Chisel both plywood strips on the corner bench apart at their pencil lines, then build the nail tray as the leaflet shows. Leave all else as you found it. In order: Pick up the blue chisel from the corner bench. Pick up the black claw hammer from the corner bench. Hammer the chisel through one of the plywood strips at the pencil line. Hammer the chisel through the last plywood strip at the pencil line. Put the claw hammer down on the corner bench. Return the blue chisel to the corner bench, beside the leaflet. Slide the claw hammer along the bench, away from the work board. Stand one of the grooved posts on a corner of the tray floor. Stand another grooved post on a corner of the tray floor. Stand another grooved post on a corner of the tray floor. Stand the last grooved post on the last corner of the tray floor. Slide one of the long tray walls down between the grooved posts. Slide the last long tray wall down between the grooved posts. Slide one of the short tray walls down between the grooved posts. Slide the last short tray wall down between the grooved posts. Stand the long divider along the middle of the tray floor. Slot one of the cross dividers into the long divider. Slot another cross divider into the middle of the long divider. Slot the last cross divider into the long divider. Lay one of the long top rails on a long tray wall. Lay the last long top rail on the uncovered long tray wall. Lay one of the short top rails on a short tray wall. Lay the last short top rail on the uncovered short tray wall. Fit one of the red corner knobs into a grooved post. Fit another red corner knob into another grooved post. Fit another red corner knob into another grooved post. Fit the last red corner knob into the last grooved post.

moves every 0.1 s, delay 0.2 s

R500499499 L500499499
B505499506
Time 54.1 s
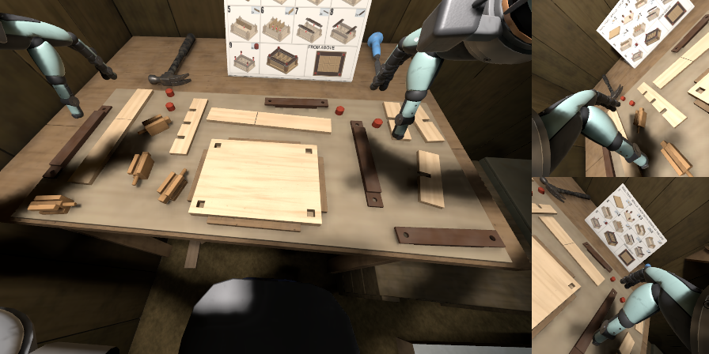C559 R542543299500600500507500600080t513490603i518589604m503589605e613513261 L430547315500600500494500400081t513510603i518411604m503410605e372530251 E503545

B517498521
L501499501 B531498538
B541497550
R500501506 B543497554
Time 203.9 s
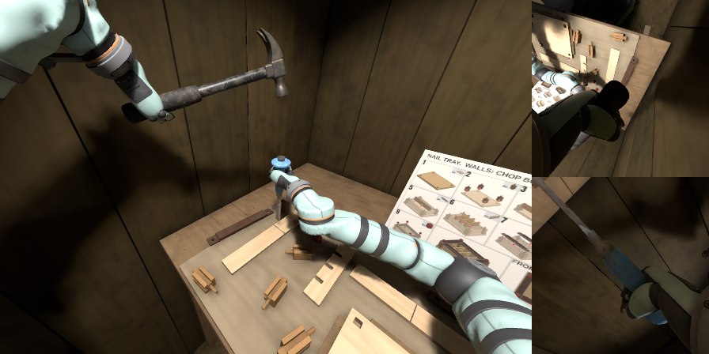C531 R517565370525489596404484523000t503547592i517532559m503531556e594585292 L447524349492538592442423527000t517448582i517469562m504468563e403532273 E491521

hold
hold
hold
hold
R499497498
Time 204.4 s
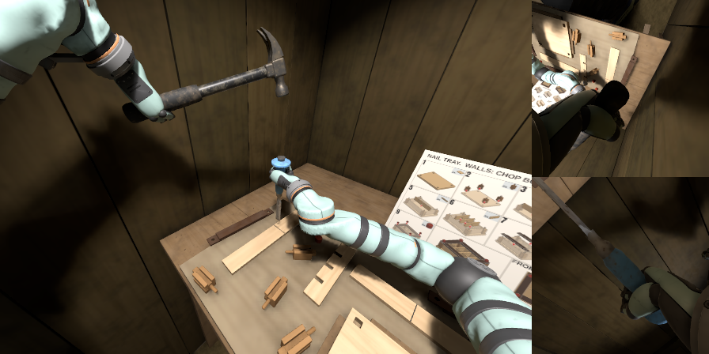C531 R517565370525489596404484523000t503547592i517532559m503531556e594585292 L447524349493538592442423527000t517448582i517469562m504468563e402532273 E491521

hold
R499498498
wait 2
R500502497500500501500e499502500 L504498493
R499507497500500502500e498506498 L507500489501500497500
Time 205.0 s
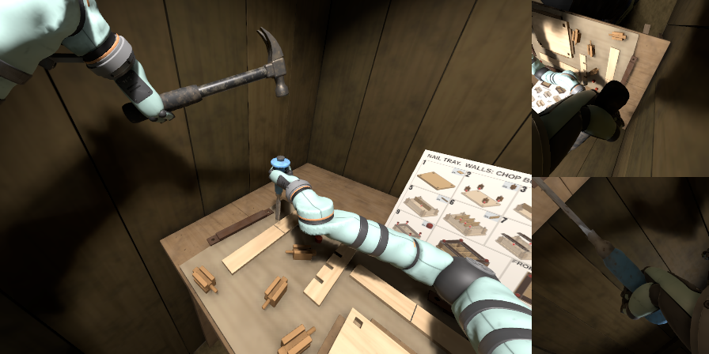C531 R516565370525489596404484523000t503547592i517532559m503531556e594585292 L447524349493538592442423527000t517448582i517469562m504468563e402532273 E491521

R499506497500500502500e498507498 L506499491
R500504498e498505499 L502497495
R500504498e499504499
R500503499e499503499
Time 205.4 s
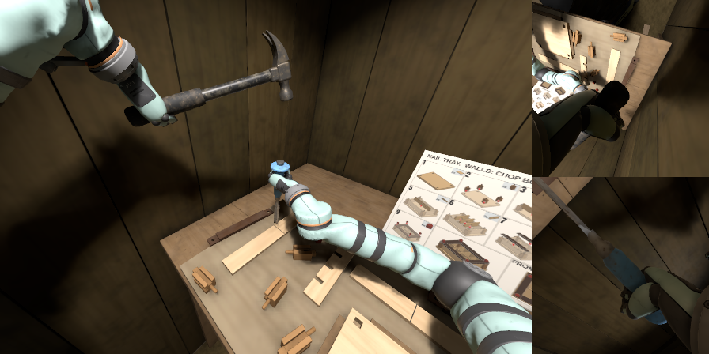C531 R516569370525490596404482523000t503547592i517532559m503531556e593587292 L449525347492537592443422526000t517448582i517469562m504468563e402532273 E491521

R500503498e499503499
R500504498e499503499
hold
hold
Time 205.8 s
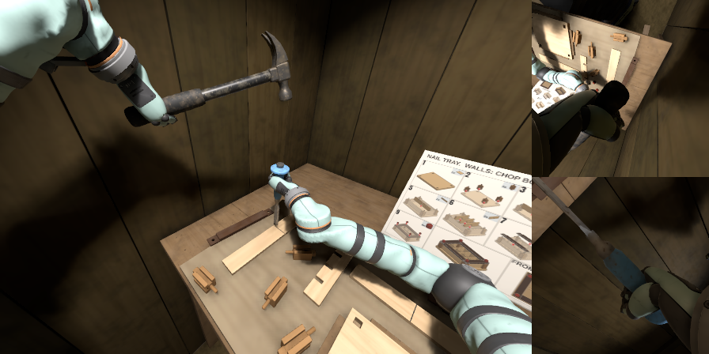C530 R516570370525490596404482523000t503547592i516532560m503531556e593589292 L449525347492537592443423526000t517448582i517469562m504468563e402533273 E491521

hold
hold
hold
hold
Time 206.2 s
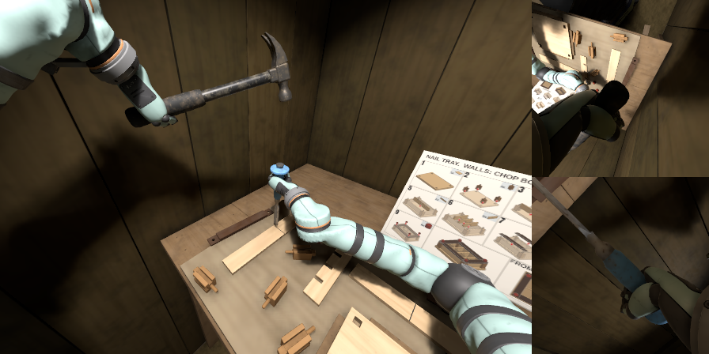C530 R516570370525491596404481523000t503548592i516532560m503531556e593588292 L449525347492538592442423527000t517448582i517469562m504468563e402533274 E491521

L500496498
L500507499500500500500
L502568500497500521500
L503610500494500535500
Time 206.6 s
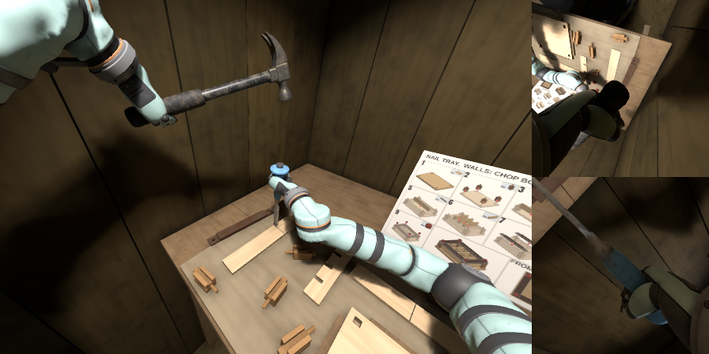C530 R516571370525491596404482523000t503548592i516532560m503531556e593588292 L449530347489537592448419527000t517448582i517469562m504469562e401533274 E491521

L501520500498500504500t503486484
L499407499504500467500
L498408496505501468500t503485483
L500472494503501487500
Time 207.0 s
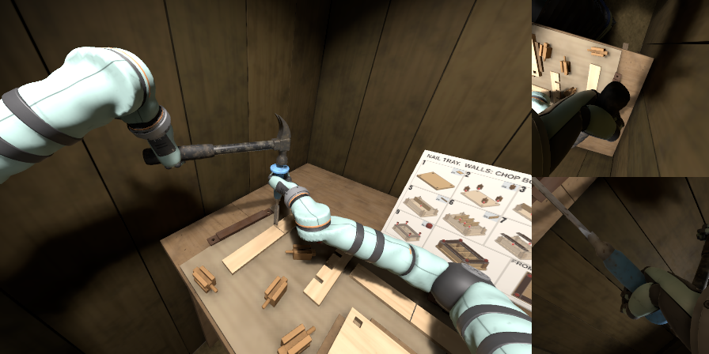C531 R516570370525492596404481523000t503548592i516532560m503531556e593588291 L449534347487538592451417528000t516448582i517469562m504467563e401535273 E491521

L502565499497500519500t503486483
L503612503494500536500e502540514
L501521503498500505500e503511506
L500408499504500468500t505486483
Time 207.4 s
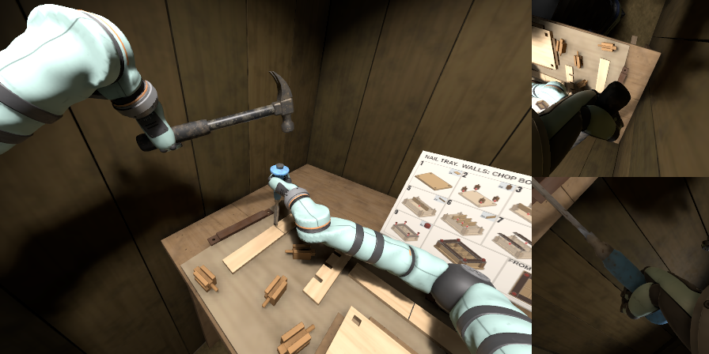C530 R516571371525491596404482523000t503548592i516532560m503531556e593589293 L449551348481537591467410530000t516448582i517469562m504468562e401542276 E491521

L498408494505500469500
L500471493503501488500
L502565499497501519500
L503613503494500536500t505486483
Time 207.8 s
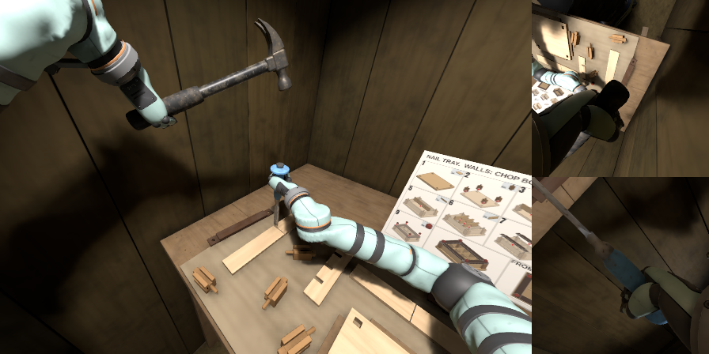C530 R516571370525491596404482523000t503548592i516532560m503531556e593589293 L449526347492537592444422527000t516448582i517469562m504469562e401534274 E491521

L501521503499499505500
L499408499504500467500
L498408493504501468500
L500471493502501488500
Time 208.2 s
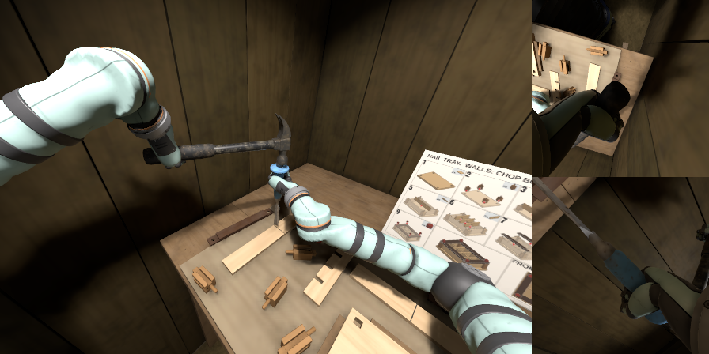C531 R516570370525492596404482523000t504548592i516532559m502531556e593588291 L449528347490538592446420527000t516448582i517469562m504468563e401536274 E491521

L502565500497500519500
L503612503494500536500
L501521502499500505500
L499407499505500468500
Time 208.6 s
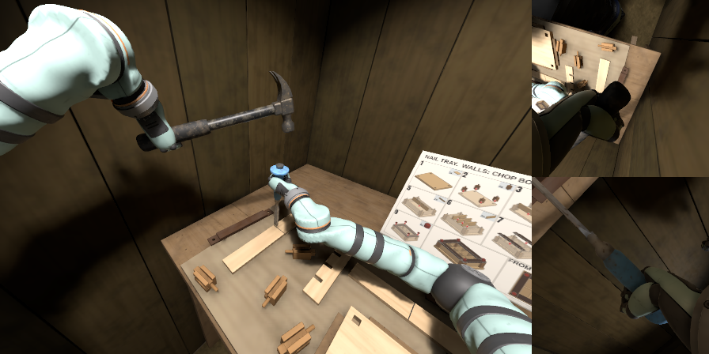C530 R516571371525490596404482523000t504548592i516532559m502531556e593589292 L449551348481537591468410530000t516448582i517469562m504469562e401542276 E491521

L498408494504500469500
L500471493502500487500
L502564499497501518500
L503613503494500536500e501542514
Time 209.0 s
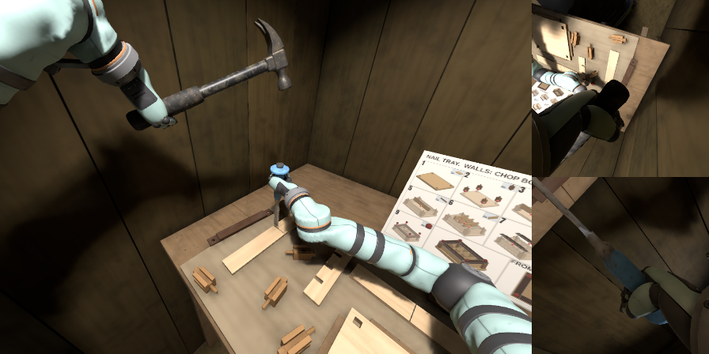C530 R516571370525491596404482523000t504548592i516532560m502531556e593589293 L449530347490537592447419527000t516448582i517469562m504469562e401533274 E491521

L501522503499500506500
L499407499505500468500
L498408494504500468500
L500471493502501487500
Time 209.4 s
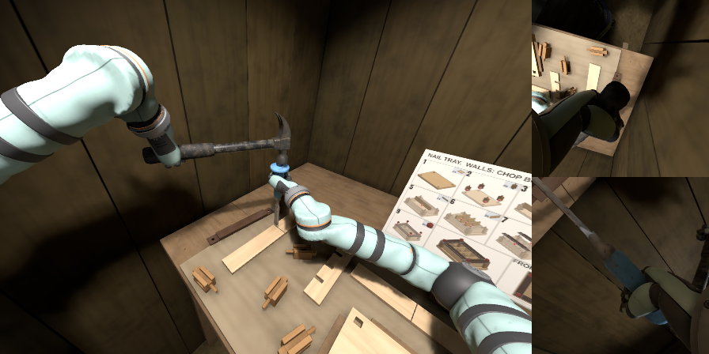C531 R516570370525492597404482523000t504548592i516532559m502531556e593588291 L449533347488538592452417528000t516448582i517469562m504467563e401535273 E491521

L502565500497501519500
L503613504494500536500
L501522502499499506500
L499407498505500468500
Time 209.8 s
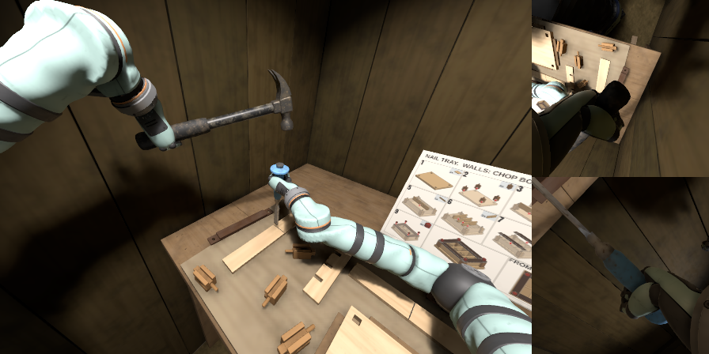C530 R516570370525491596404482523000t504548592i516532560m502531556e593588292 L449551348481537591467410530000t516448582i517469562m504469562e401542276 E491521

L498408494504500468500
L500472493502501487500
L502565500497501519500
L503613504494500536500m500500494
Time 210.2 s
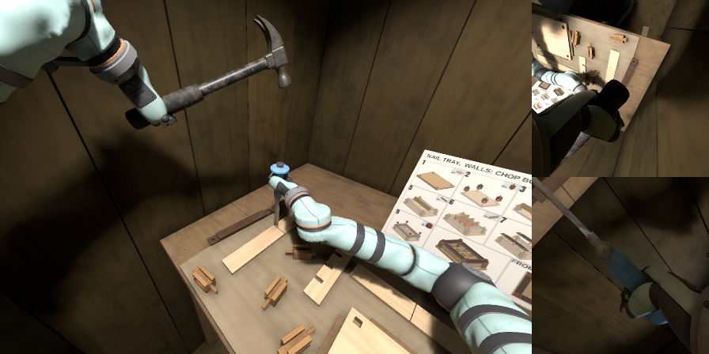C530 R516570370525491596404482523000t504548592i516532560m502531556e593588293 L449530347490537592447420527000t516448582i517469562m504469562e401533274 E491521

L501522503499499506500
L499408498504500468500
L498408493504501468500
L500472493503501487500
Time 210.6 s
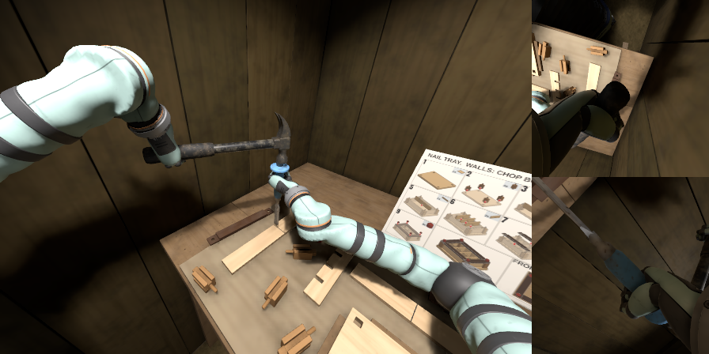C531 R516570370525492596404482523000t504548592i516532559m502531556e593588291 L449527347490538592446420527000t516448582i517469562m504468563e401534273 E491521

L501565500497500519500
L503613504494500536500e502540514
L501522503498500506500e502511505
L499408498504500468500e504471495
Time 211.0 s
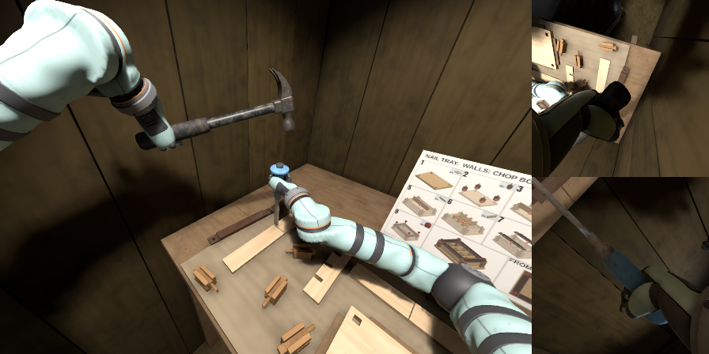C530 R516571370525491596404482523000t504548592i516532559m502531556e593589292 L449552348481537591468410530000t516448582i517469562m504469562e401542275 E491521

L498409493505500469500
R500502496 L500460493
L500493499501501494500
hold
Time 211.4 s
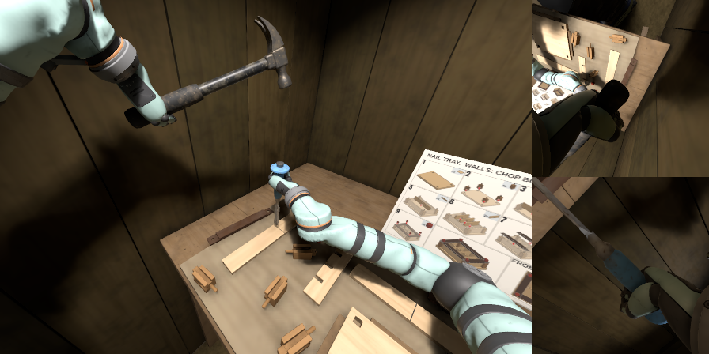C530 R516570370525491596404482523000t504548592i516532560m502531556e593588292 L449523346492537593442423526000t516448582i517469562m504469562e402532274 E491521

L500498501
hold
hold
L500497498501500496500
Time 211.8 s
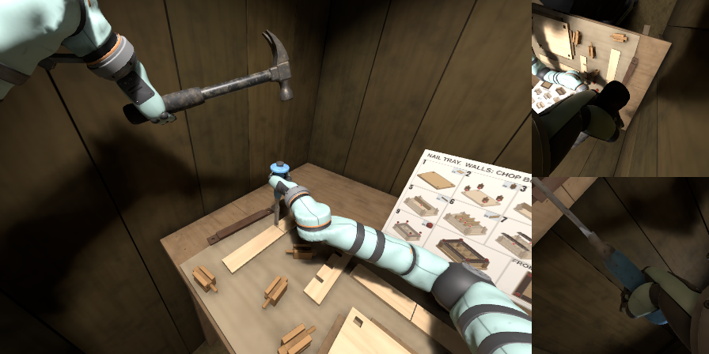C531 R516570370525491596404482523000t504548592i516532559m502531556e593588292 L449524347493537592443422527000t516448582i517469562m504468563e402532273 E491521

hold
hold
L499497502500500496500
L499508505499499500500
